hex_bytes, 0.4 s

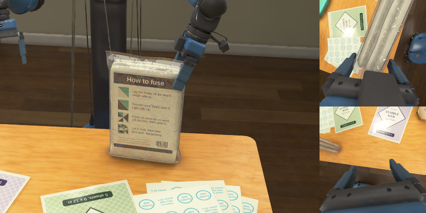R -421 721 1260, 17 88 -44, -96 5 -27, 94. L 79 684 1147, -36 91 -21, -8 19 98, 94. Camera 1867, 3 56 83, 100 -5 0

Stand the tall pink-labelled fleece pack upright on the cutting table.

8007FF8008008008000007FE82290E7F58017FF6CF
